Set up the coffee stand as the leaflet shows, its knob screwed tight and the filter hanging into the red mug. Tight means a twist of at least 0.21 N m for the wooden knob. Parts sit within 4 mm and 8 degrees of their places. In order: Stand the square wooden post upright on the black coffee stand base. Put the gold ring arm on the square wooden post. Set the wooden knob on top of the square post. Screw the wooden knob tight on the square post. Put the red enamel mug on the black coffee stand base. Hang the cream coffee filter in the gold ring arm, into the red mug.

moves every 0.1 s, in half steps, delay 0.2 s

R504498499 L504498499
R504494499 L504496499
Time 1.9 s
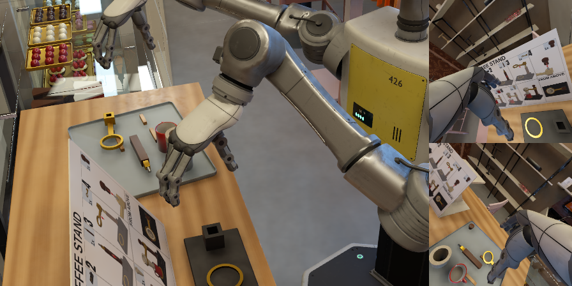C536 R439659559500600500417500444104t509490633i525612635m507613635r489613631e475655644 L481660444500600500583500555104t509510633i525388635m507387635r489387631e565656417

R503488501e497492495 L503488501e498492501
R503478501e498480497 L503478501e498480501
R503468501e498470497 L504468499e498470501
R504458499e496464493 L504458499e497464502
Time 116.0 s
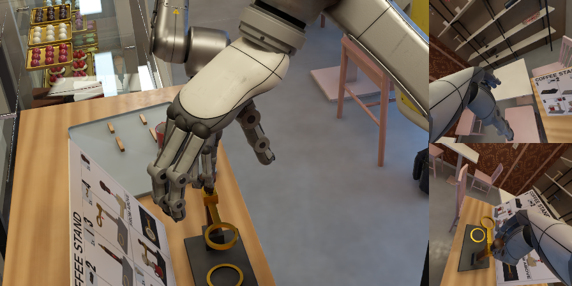C536 R483680471500600500473500404022t515531634i525569635m506569635r489545563e485583568 L491603375500600500583500556104t509510633i525388635m507387635r489387631e575600347

hold
Rt500500499i500501500m500501500
Rt500500499i500501500
Rt500497500i500504500m500505500
Rt499496500m500504500
Rt500497500m500502500
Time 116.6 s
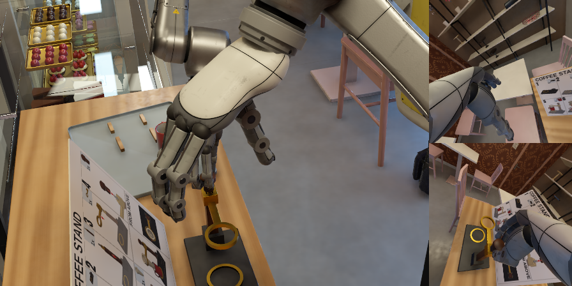C536 R483680471500600500473500404028t515528634i526572635m506572635r489544565e485583568 L491603374500600500583500556104t509510633i525388635m507387635r489387631e575600347

Ri500502500m500501500r500500502
Rr500500504
Ri500502500m501502500r500500505
Rt500499501m501501501
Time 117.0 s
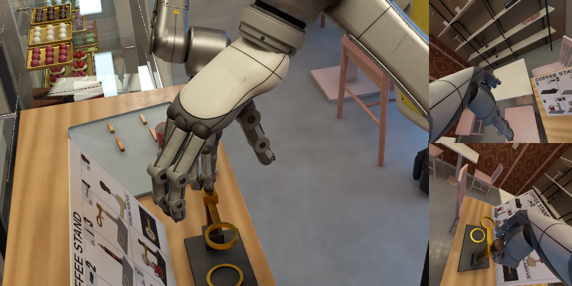C536 R483680471500600500473500404033t514525633i526575635m506575635r489544566e485583568 L491603374500600500583500556104t509510633i525388635m507387635r489387631e575600347

hold
Rt500502500i500497500m500497500r500500501
Rt501505500m500495500
Rt501505500i500496500m500495500
Rt501504500i500496500m500495500
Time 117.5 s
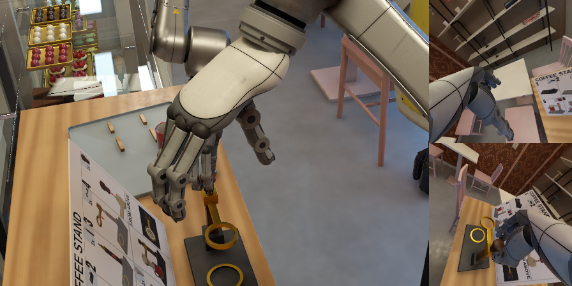C536 R483680471500600500473500404033t514526634i526575635m507575635r489544571e485583568 L491603374500600500583500556104t509510633i525388635m507387635r489387631e575600347

Rt501504500
Rt500500499i500499501m500499500
Rt500507499i500499500m500497499r500500499
Rt501513496i499496498m500494497r500500497
Rt501518495i499494497m499491496
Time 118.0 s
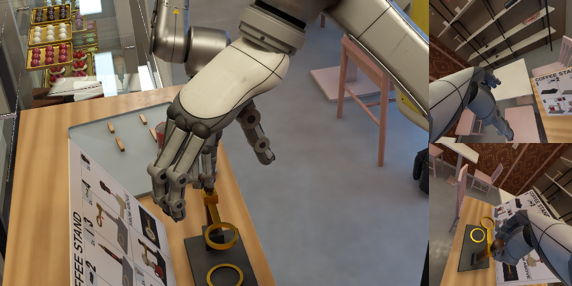C536 R483680471500600500473500404026t515529634i526571636m507571636r489544571e485583568 L491603375500600500583500556104t509510633i525388635m507387635r489387631e575600347

Rt501516495i499495498r500500497
Rt501515496i499494499r500500497
Rt501515496m500491497r500500497
Rt501515496r500500497
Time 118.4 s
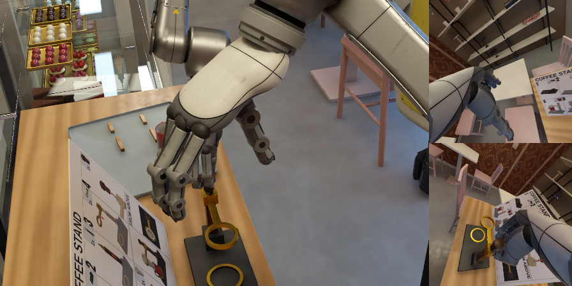C536 R483680471500600500473500404022t516532633i525570634m506570635r489544568e485583568 L491603375500600500583500556104t509510633i525388635m507387635r489387631e575600347

Rt501515496r500501497
Rt500515496m500492497r500501497
Rt500508498i500497499m500496498r500500499
Rt500501500i500501500m499500500r500499502
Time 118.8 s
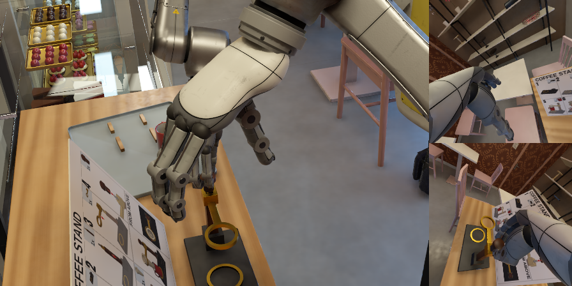C536 R483680471500600500473500404022t515531634i525569635m507569635r489545563e485583568 L491603375500600500583500556104t509510633i525388635m507387635r489387631e575600347

Rt500499500m500501500
hold
Rt500499500i500501500m500501500
Ri500502500m500501500
Rt499496500i500504500m500505500
Rt499496499m500504500
Rt500497499
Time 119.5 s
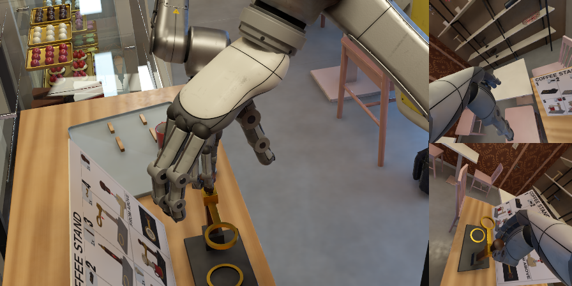C536 R483680471500600500473500404027t515529634i525571635m506571635r489544565e485583568 L491603374500600500583500556104t509510633i525388635m507387635r489387631e575600347

Rt500499500i500502500m500502500r500500503
Rr500500505
hold
Rr500500503
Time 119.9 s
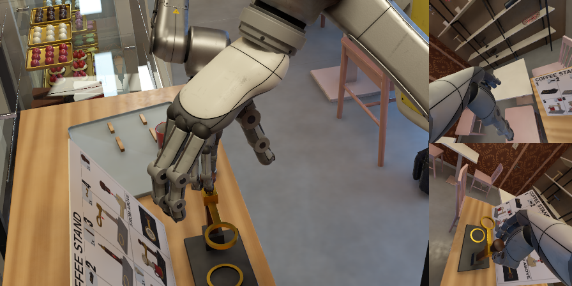C536 R483680471500600500473500404035t514525634i525575635m506576635r489543567e485583568 L491603374500600500583500556104t509510633i525388635m507387635r489387631e575600347

hold
Rt500503500i500498500m501497500r500500501
Rt501504500i500497500m501495500r500500501
Rt501504500m500495500
Rt501504500i500497500m500495500
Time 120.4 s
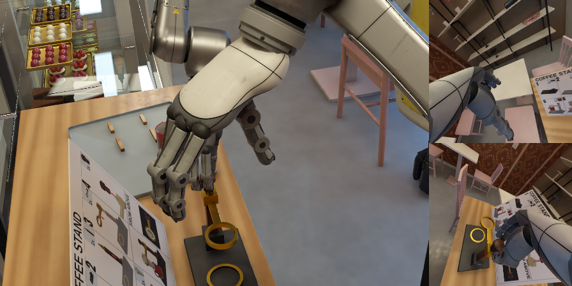C536 R483680471500600500473500404033t515526634i525575635m507575635r489543571e485583568 L491603375500600500583500556104t509510633i525388635m507387635r489387631e575600347

Ri500497500
Rt500498500i500497500
Rt500501500i500501501
Rt501510498i500498499m499495498r500500498
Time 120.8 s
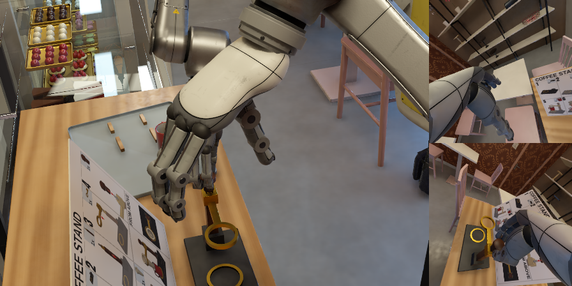C536 R483680471500600500473500404026t515529634i525571635m507571636r489543571e485583568 L491603375500600500583500556104t509510633i525388635m507387635r489387631e575600347

Rt502519495i499494498m499491496r500500497
Rt502524492i499490497m499488495r500500497
Rt501519494i499493498m500490496r500500497
Rt500509498i500497499m500495498r500500499
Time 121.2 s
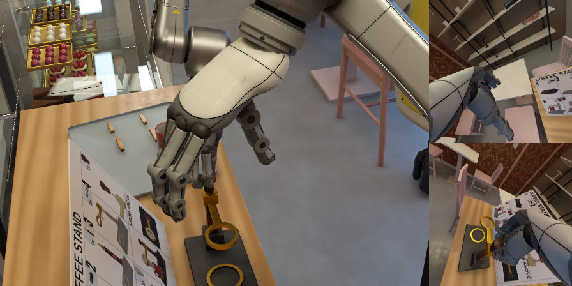C536 R483680471500600500473500404022t516532633i525569635m506569635r489544568e485583568 L491603375500600500583500556104t509510633i525388635m507387635r489387631e575600347

Rt500499500i500501500m500501500r500500502
Rt500499500r500500502
Rt500499500i500501500m500501500
Rt500499500i500501500m500501500
Rt500499500i500502500m500502500
Rt499497500i500504500m500504500
Ri500502500m500503500
Rm500502500
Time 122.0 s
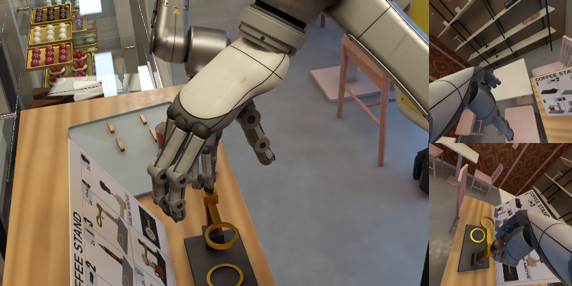C536 R483680471500600500473500404029t515528634i526573635m506573635r489543569e485583568 L491603374500600500583500556104t509510633i525388635m507387635r489387631e575600347

Ri500501500m500502500r500500501
Rt500499500i500502501r500500502
hold
Rm500501500
Ri500501500
Rt500503500i500496500m500497500
Rt501504500i500495500m500495500
Rt501504500i500495500
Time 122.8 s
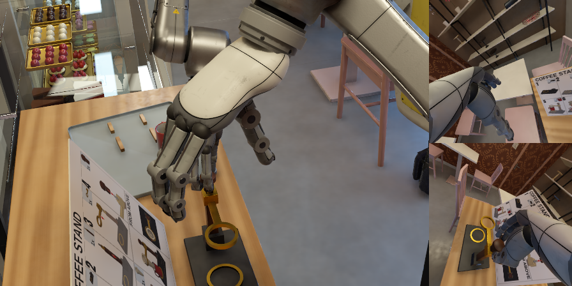C536 R483680471500600500473500404034t514526634i526576635m506576635r489543571e485583568 L491603374500600500583500556104t509510633i525388635m507387635r489387631e575600347

Rt501504500i500496500m500495500
Rt500499500i500499500m500499500
Rt500505499i500497499m500498499r500500499
Rt501514497i499493498m500495498r500500497
Rt502523493i498489497m500491496
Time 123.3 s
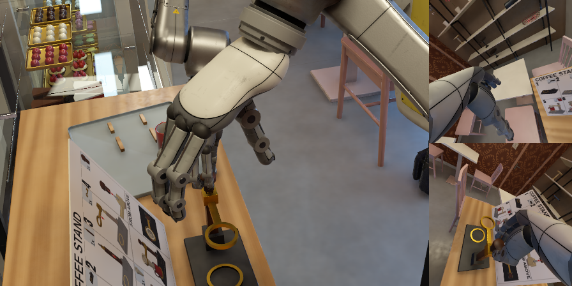C536 R483680471500600500473500404026t515529634i526570635m506571635r489543571e485583568 L491603375500600500583500556104t509510633i525388635m507387635r489387631e575600347

Rt502522493i498490497m500491496r500500497
Rt502522493i498488496m500489496r500500497
Rt501521494r500500497
Rt501520494i499489497m500490497r500500497
Rt501519494i499490497m500491497r500501497
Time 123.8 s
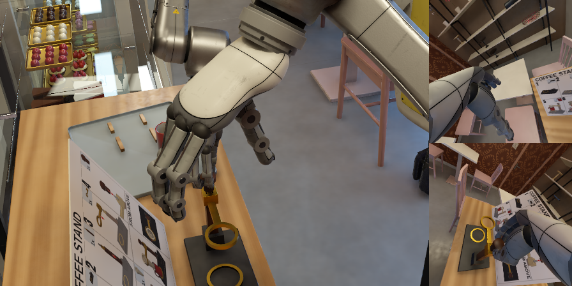C536 R483680471500600500473500404021t515531634i525569635m507569634r489544567e485583568 L491603375500600500583500556104t509510633i525388635m507387635r489387631e575600347

Rt501510498i499495499m500496499r500500499
Rt500501500i499500500m500500499r500500502
Rt500499500i499501500m500501500
hold
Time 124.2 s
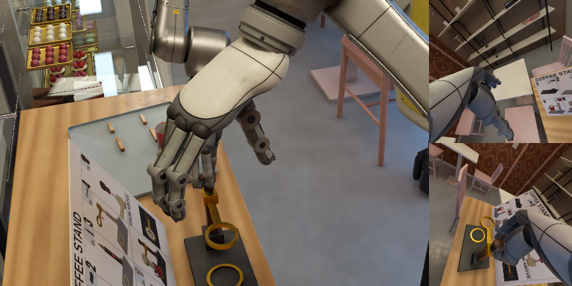C536 R483680471500600500473500404022t515531634i526568635m507569635r489544564e485583568 L491603375500600500583500556104t509510633i525388635m507387635r489387631e575600347

Ri500501500m500501500
Rt500500499i500501500m500501500
Rt499496500i500506500m500505500
Rt499495500m500505500r500500502
Rr500500504
Rt500499500
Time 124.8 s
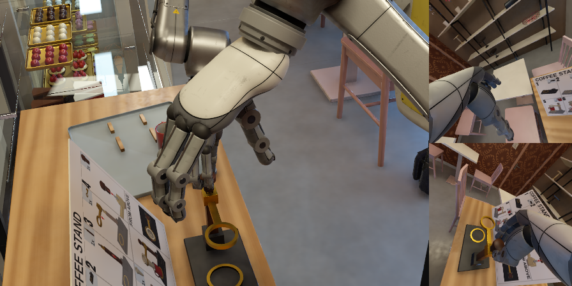C536 R483680471500600500473500404028t515528634i525572635m507572635r489544566e485583568 L491603374500600500583500556104t509510633i525388635m507387635r489387631e575600347

Rr500500503
Ri500501500
hold
hold
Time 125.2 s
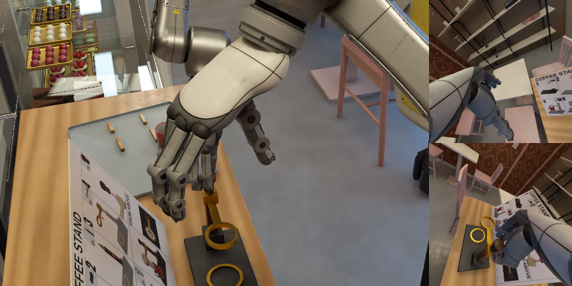C536 R483680471500600500473500404036t514525634i525577635m507576635r489544571e485583568 L491603375500600500583500556104t509510633i525388635m507387635r489387631e575600347

Rt500503500i500496500m500497500
Rt501504500i500495500m500496500
Rt501504500i500495500m500496500
Rt501504500i500495500m500496500
Rm500496500
Rt500501500i500499500m499500500
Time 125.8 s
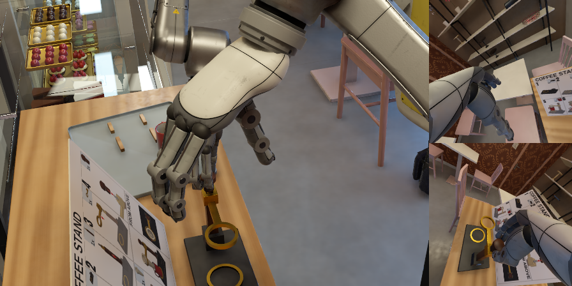C536 R483680471500600500473500404028t515528634i525572635m507572635r489544571e485583568 L491603374500600500583500556104t509510633i525388635m507387635r489387631e575600347

Rt501509498i500496499m500497499r500500499
Rt502518494i499492497m500493497r500500497
Rt502523493i499490497m500490496
Rt502521493r500500497
Rt502522493i498488496m499489496r500500497
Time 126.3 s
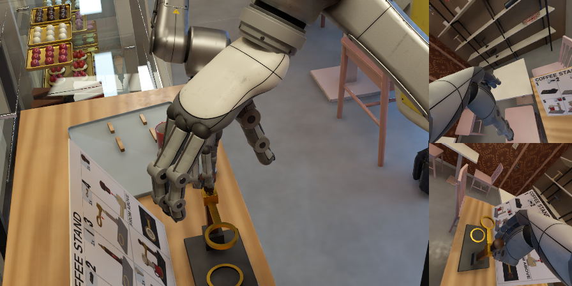C536 R483680471500600500473500404022t515531633i526569635m507570635r489544569e485583568 L491603375500600500583500556104t509510633i525388635m507387635r489387631e575600347

Rt502521493r500500497
Rt502521494i498489497r500500497
Rt502520494m500491497r500501497
Rt501520494i499491497m500492497r500501497
Rt501510498i499495499m500496499r500500499
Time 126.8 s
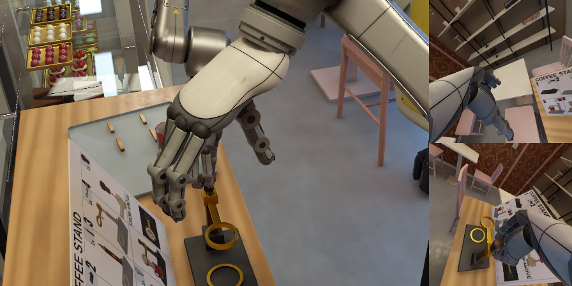C536 R483680471500600500473500404021t515531634i526568635m506569634r489544565e485583568 L491603374500600500583500556104t509510633i525388635m507387635r489387631e575600347

Rt500500499i500500499m500499500r500499502
Rt500499500i500501500m500501500
hold
Ri500501500m500501499
